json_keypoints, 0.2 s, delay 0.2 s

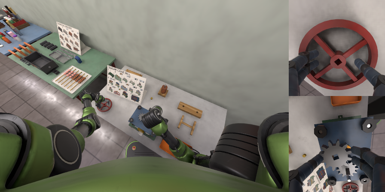R 315 -65 270, 6 3 -100, -85 53 -4, 56, tips 0 -37 145, 12 36 146, -12 36 146. L 533 418 26, 0 0 -100, 26 -96 0, 74, tips 0 46 145, 12 -45 146, -12 -45 146. Base. Head 0 60. Camera 99 1 954, 50 0 -87, 0 -100 0
{"right": {"points": [307.3, -69.1, 389.3, 347.1, -85.4, 271.0, 282.7, -45.2, 268.2], "thumb": [0.0, -36.8, 144.8], "index": [11.5, 36.4, 146.4], "middle": [-11.5, 36.2, 146.2]}, "left": {"points": [532.7, 418.5, 145.5, 545.3, 373.2, 25.6, 520.6, 463.5, 25.5], "thumb": [0.0, 45.9, 145.2], "index": [11.5, -44.9, 146.3], "middle": [-11.5, -44.8, 146.3]}, "base": [0.0, 0.0, 0.000], "head": [-0.001, 1.046]}

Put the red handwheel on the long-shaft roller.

{"right": {"points": [303.4, -37.1, 377.5, 329.5, -52.9, 257.5, 276.8, -21.8, 257.5], "thumb": [0.0, -19.5, 141.1], "index": [11.5, 21.8, 143.7], "middle": [-11.5, 20.6, 143.4]}, "left": {"points": [532.8, 419.1, 145.0, 545.7, 373.5, 25.1, 520.8, 464.5, 25.0], "thumb": [0.0, 45.7, 145.2], "index": [11.5, -45.2, 146.3], "middle": [-11.5, -45.6, 146.2]}, "head": [0.000, 1.046]}
